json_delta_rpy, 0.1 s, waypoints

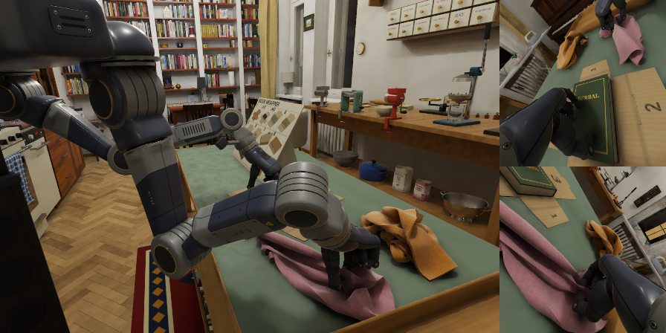R 160 -589 15, -1 -18 -98, 97 -25 4, 1, tips 19 29 106, 20 44 105, 6 45 63, -10 43 56, -22 42 51. L 393 -322 33, 0 0 -100, -2 100 0, 36, tips 16 -12 113, 15 -83 114, 7 -44 74, -10 -40 66, -21 -39 59. Base. Camera -268 -640 368, 83 46 -32, 48 -88 -4

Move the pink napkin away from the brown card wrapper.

{"right": {"position": {"x": -4.1, "y": -7.5, "z": 8.7}, "rotation": {"roll": 0.0, "pitch": 0.1, "yaw": 0.1}, "grip": 0.00, "thumb": {"thumb_x": -0.7, "thumb_y": 3.9, "thumb_z": -2.6}, "index": {"index_x": 1.3, "index_y": -4.9, "index_z": -3.2}, "middle": {"middle_x": -0.1, "middle_y": -0.8, "middle_z": 0.6}, "ring": {"ring_x": -0.1, "ring_y": 0.2, "ring_z": -0.4}, "little": {"little_x": 0.5, "little_y": -0.4, "little_z": 0.0}}, "left": {"position": {"x": 0.0, "y": 1.7, "z": -7.2}, "rotation": {"roll": 0.1, "pitch": 0.2, "yaw": -0.1}, "grip": 0.41, "thumb": {"thumb_x": -1.6, "thumb_y": 3.3, "thumb_z": 1.2}, "index": {"index_x": 0.1, "index_y": -0.1, "index_z": 0.1}, "middle": {"middle_x": -0.5, "middle_y": 0.2, "middle_z": 0.0}, "ring": {"ring_x": -0.1, "ring_y": 0.0, "ring_z": 0.5}, "little": {"little_x": 0.0, "little_y": -0.2, "little_z": -0.2}}, "base": {"forward": -0.3, "left": -0.1, "turn_left": 0.0}}
